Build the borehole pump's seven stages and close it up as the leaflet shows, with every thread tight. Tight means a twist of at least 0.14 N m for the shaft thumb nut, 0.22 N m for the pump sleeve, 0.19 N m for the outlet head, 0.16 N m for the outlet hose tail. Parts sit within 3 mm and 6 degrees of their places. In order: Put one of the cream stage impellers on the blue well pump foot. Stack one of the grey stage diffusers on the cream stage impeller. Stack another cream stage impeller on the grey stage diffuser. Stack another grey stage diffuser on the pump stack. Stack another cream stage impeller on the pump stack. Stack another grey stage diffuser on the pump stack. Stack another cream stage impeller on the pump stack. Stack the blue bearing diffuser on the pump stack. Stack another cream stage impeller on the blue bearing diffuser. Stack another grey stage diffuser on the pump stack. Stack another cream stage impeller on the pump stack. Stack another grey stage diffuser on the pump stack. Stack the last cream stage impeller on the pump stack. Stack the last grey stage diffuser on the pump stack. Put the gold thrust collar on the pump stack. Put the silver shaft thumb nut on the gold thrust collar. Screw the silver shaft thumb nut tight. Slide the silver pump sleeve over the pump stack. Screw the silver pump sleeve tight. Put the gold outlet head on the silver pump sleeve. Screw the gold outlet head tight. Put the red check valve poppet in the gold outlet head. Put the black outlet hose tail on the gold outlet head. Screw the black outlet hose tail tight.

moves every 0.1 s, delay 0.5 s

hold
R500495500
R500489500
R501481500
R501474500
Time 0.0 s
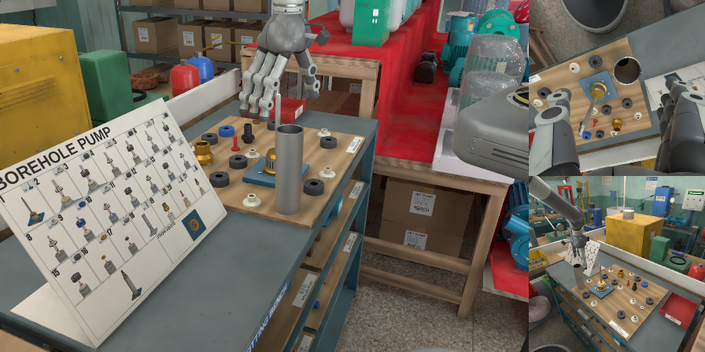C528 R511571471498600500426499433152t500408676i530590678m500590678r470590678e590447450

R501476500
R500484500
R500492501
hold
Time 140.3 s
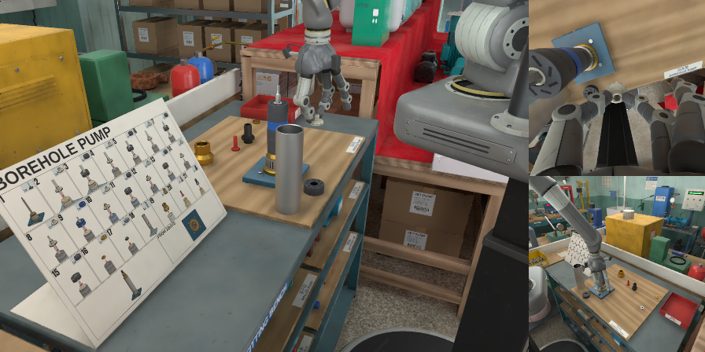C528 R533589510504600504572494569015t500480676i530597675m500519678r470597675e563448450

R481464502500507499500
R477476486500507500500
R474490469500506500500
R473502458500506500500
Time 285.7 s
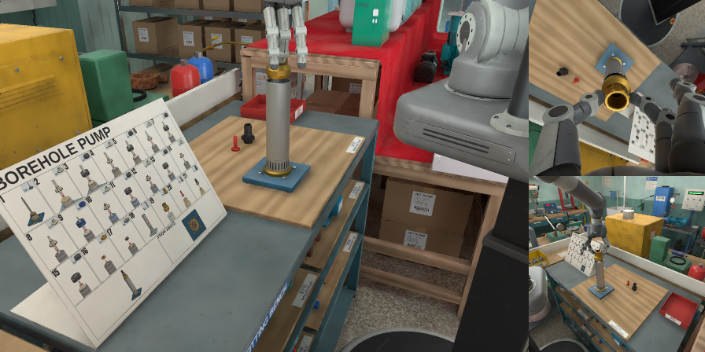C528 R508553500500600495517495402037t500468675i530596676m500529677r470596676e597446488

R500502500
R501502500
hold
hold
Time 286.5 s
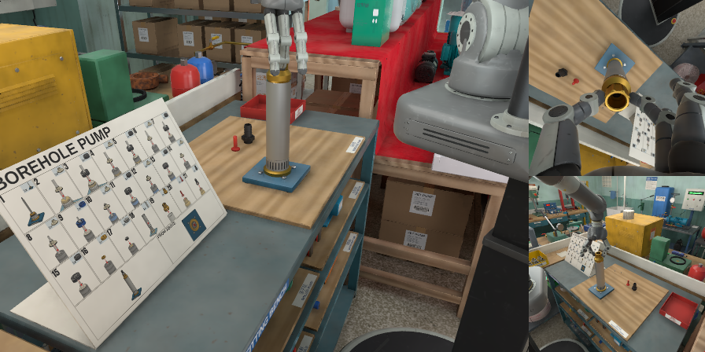C528 R508556501500600495517495402037t500469675i530596676m500529677r470596676e597447490

R501501499500552500500t500514496m500479493
R501500499500552500500t500513496m500480494
R500500499500551500500t500512497
R500501498500549500500m500481495
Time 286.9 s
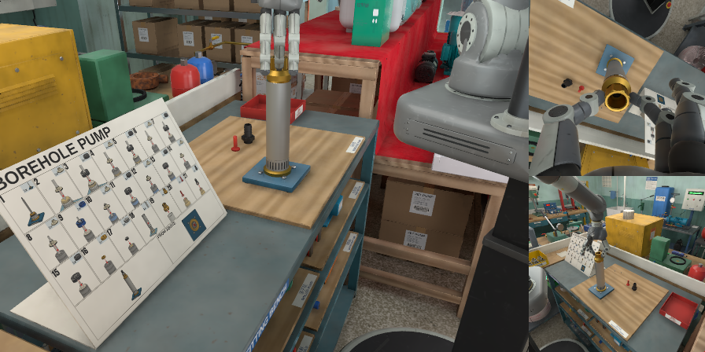C528 R508556501499600495487495401038t500468675i530595676m500529677r470595676e596446487

R500500498500548500500m500482495
R500500499500548500500t500512497
R500501499500548500500
R499500498500547500500
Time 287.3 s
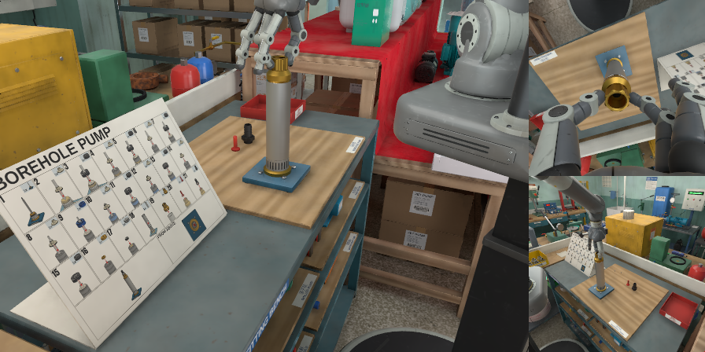C528 R508556501496600498420495440038t500468675i530594676m500530678r470594676e595442477

R499500499500546500500
R499500499500546501500e498500499
R499500499500546501500
R499500499500546500500
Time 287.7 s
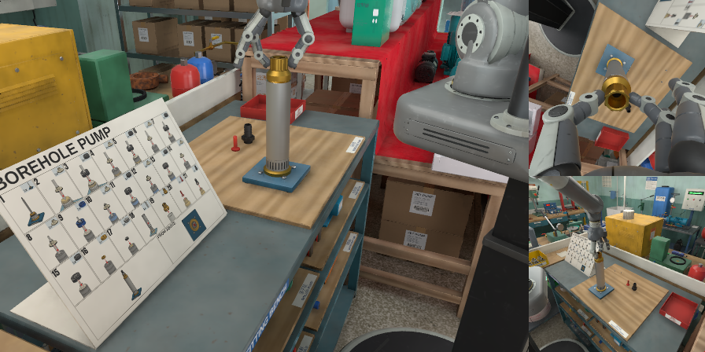C528 R508556502495600501401495511038t500468676i530594676m500530678r470594676e593441471

R498500499500546500500
R498500500500547500500
R498500500500547500500
R498500500500548500500
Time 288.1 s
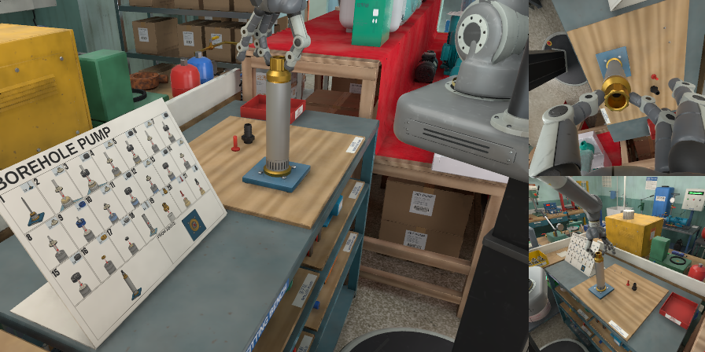C528 R509556501497600504433495574039t500468676i530594676m500530678r470594676e592440469

R498500500500548500500
R498500501500548500500
R499500501500548500500
R499500501500548500500
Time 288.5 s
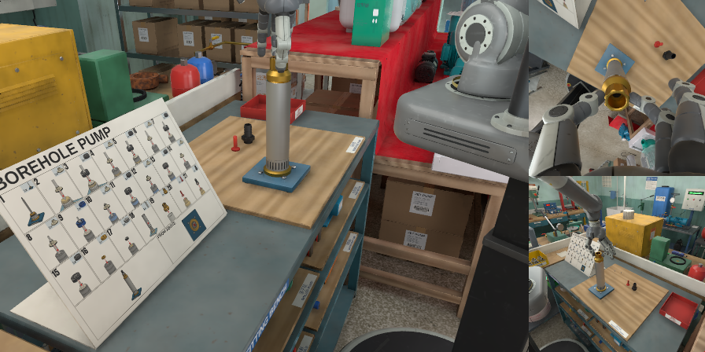C528 R509556501501600505499495600038t500468676i530594676m500530678r470594676e590441469

R499500501501549500500
R499500501501550500500
R500500501500551501500
R500500501500551501500
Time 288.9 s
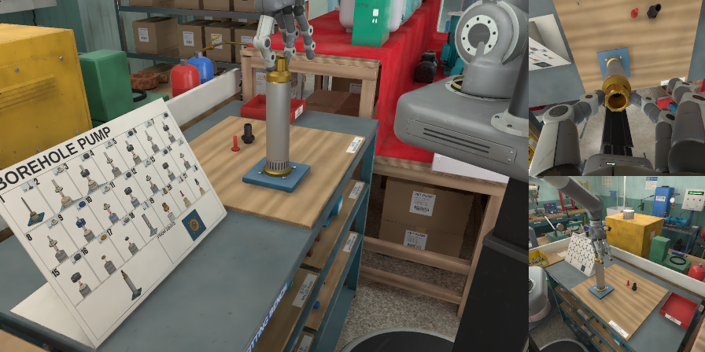C528 R509556501504600503568495574038t500468676i530594676m500530678r470594676e588441469

R500500501500543500500e500501503
R500501501500533500500t500509498m500484496
R500501501500519500500t500504499m500493499
R500501500500506500500t500499500m500501500
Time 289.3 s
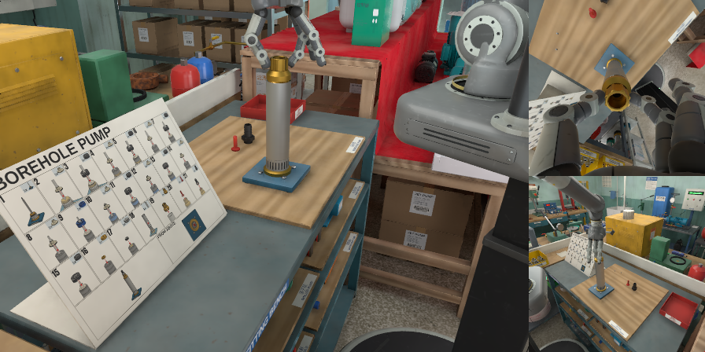C528 R509556500505600500600495506038t500469676i530594676m500530678r470594676e586441468

Rt500498500m500502500
R500501501500499500500t500497500m500502500
R500501500500488500500t500496500m500503500
R500500500500474500500t500494500i500513494m500505500r500513494
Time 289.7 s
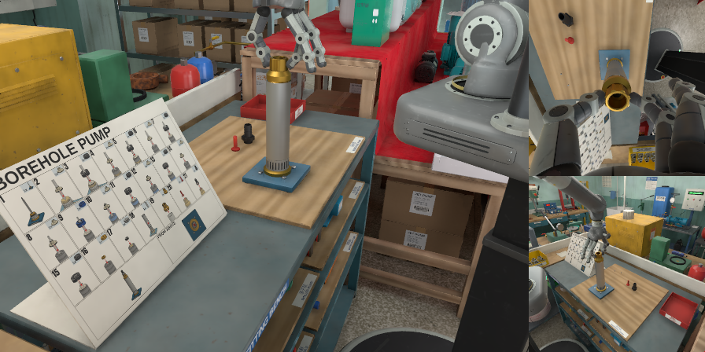C528 R508556501504600497586495448039t500468676i530594676m500530678r470594676e586441468

R501500501500462500500i500520489r500520489
R501500500500453500500i500522486r500522486
R500500500500450500500i500515490r500514490
R500499500500450500500i500511492r500511491
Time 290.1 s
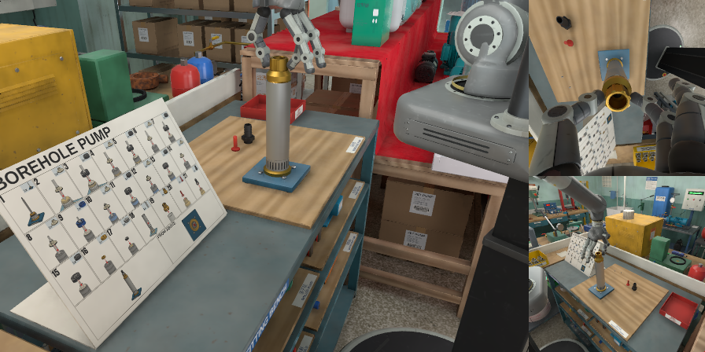C528 R508557501504600497586495449044t500466676i530594676m500533678r470594676e586441468

R500499500500450500500i500506495
R500499500500451500500i500503497r500505496
R500499500500452500500i500503497
R500500500500452500500
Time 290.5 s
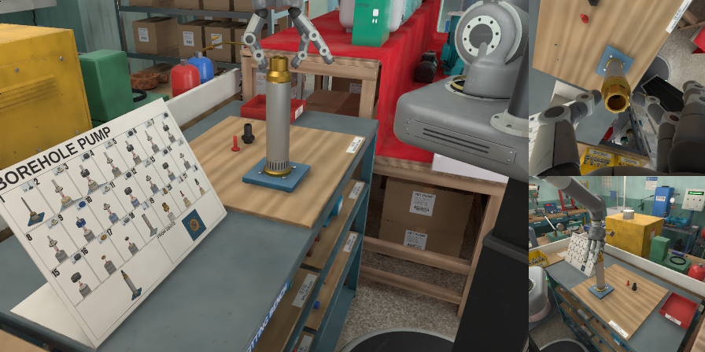C528 R509557501505600500599495509054t500461676i530615665m500538678r470615665e586441469

R500500500499452500500e505499503
R500499500499453500500i500505496
R500499501500453500500
R500499500500454500500i500502498
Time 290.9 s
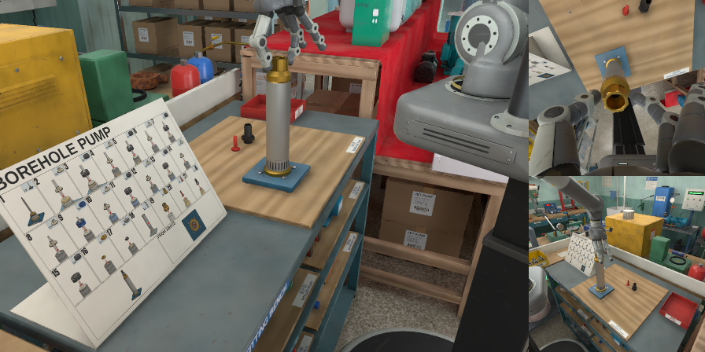C528 R509557501504600504565495576054t500461676i530621660m500538678r470625657e588441468

R500499499500454500500
R500500500500454500500
R500500500500454500500e504501506
R500500499499454500500
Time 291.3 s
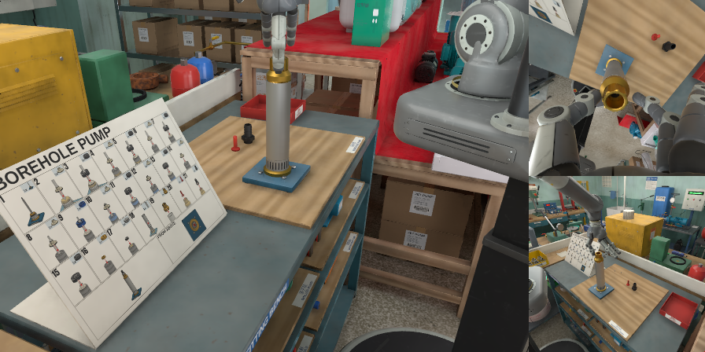C528 R509556502501600505496495600054t500461676i530624658m500538678r470625657e589441469

R500499499500454500500
R500499499500454500500
R500499499500454500500
R500500500500453500500
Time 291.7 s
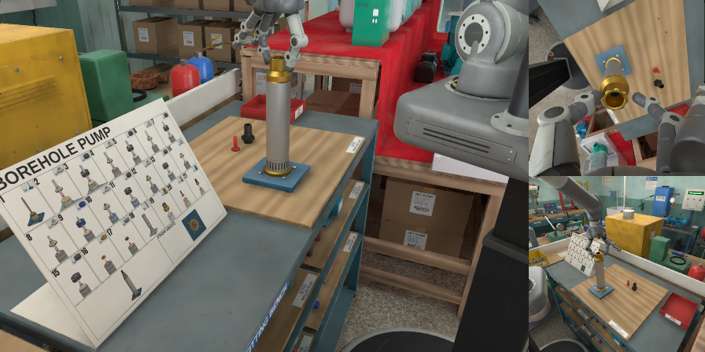C528 R509556502498600505438495578054t500461676i530625657m500538678r470625657e591440469

R500500500500452499500e503503514
R500500500500451499500
R500500500500451500500t500501500m500498500
R500500499500456500500t500510500m500489500
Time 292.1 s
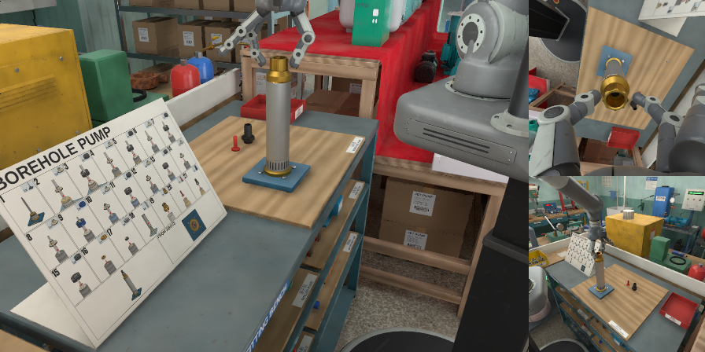C528 R508556502495600501400495509054t500461676i530625657m500538678r470625657e593441471

R501500499500465500500t500512500m500487500
R501500500500478500500t500501500m500498499
Rt500502499i500498502m500498498r500499501
R499500499500499500500t500506498i500493506m500490496r500495504
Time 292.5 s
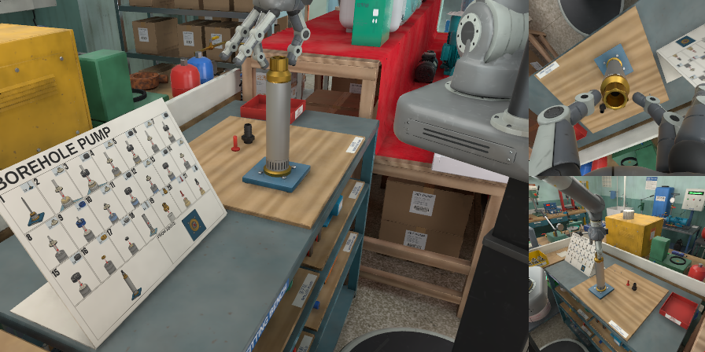C528 R507556501496600498422495438054t500461676i530625657m500538678r470625657e594442477

Rt500510497i500493506m500485495r500491507
R500500500500501500500t500510497i500492506m500487496
R500500500500511500500t500513497i500492506m500485496r500492506e500500500
R500499500500525500500i500492506r500492505
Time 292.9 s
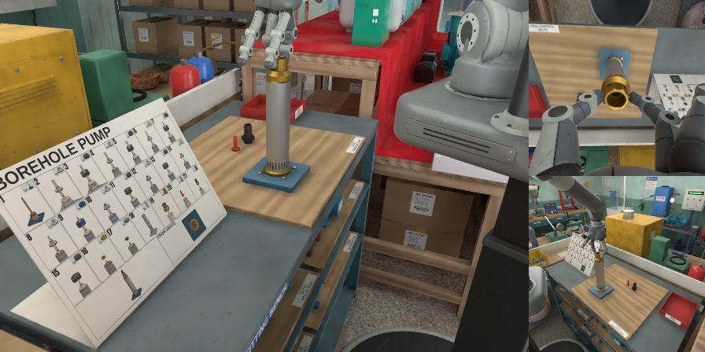C528 R508556501497600496457495410042t500465676i530625657m500530678r470625657e595443481

R500499500500537500500i500492505r500492505
R499500500500546500500i500492505r500492505
R499500500500549500500i500492505r500492505
R500500500500549500500i500492505r500492505
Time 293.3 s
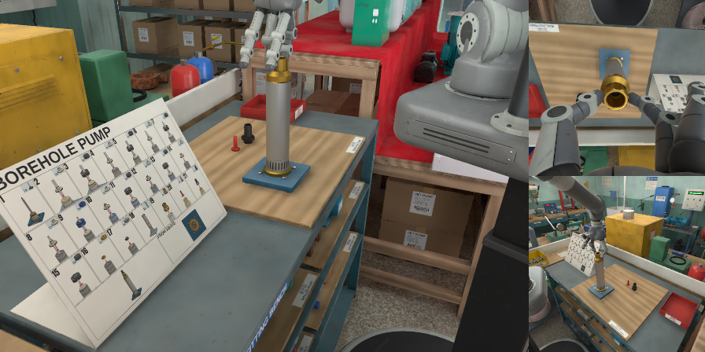C528 R508556501497600496454495411038t500466675i530616664m500528677r470616664e595443481

R500500500500548500500r500491504
R500500500500547500500
R500500500500547500500i500499500r500495502
R500500500500547500500
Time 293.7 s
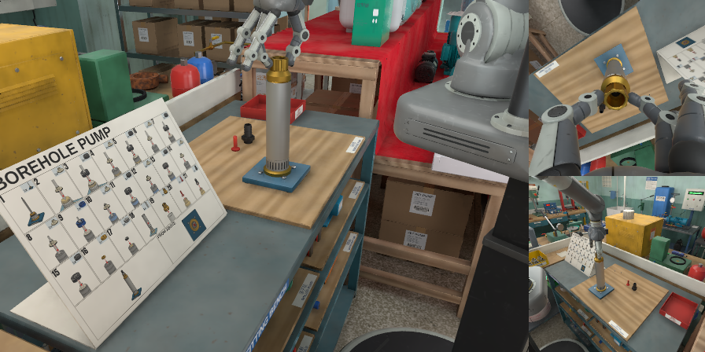C528 R508556501496600498412495453038t500467676i530606671m500528677r470606670e594442477

R500500500500546500500i500499500
R500500500500546500500i500497501
R500500500500546500500
R500500500500546500500i500497501
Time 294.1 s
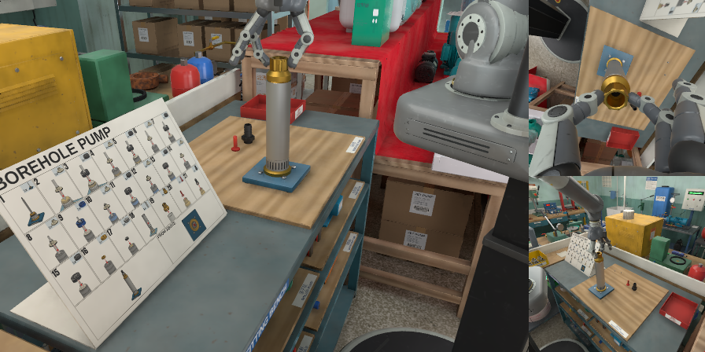C528 R508556502496600502403495525038t500467676i530600675m500528677r470596675e592441471

R500500500500547500500e498501501
R500500500500548500500
R500500500500548500500
R500500500500548500500
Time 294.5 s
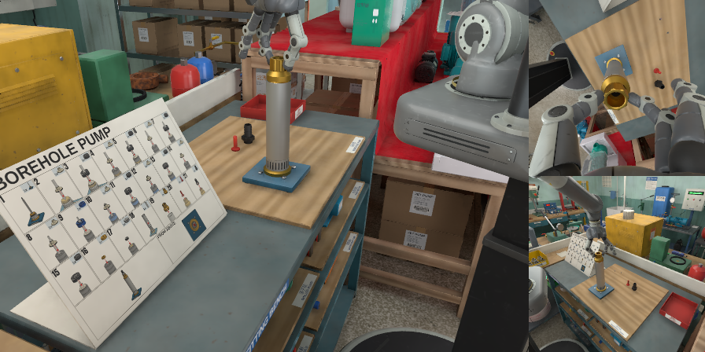C528 R509556502498600504445496583038t500467676i530597675m500528677r470595676e591440469

R500500500500549500500
R500500500500549500500
R500500500500548500500
R500500500500549500500
